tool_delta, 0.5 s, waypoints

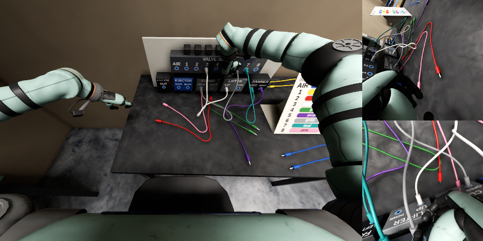R 270 367 526, 81 46 37, -47 88 -5, 10, tips 14 24 90, 15 55 91, 6 38 54. L -258 415 335, -13 96 26, -98 -8 -20, 15, tips 14 -20 90, 14 -59 91, 5 -36 62. Base. Head 0 52. Camera 548, 0 84 54, 100 0 0

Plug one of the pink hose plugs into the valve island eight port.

R523466422485491515503t500498501i499502500m499499508 L456374544488488438499t500500500i500500500m500500500 B500500500
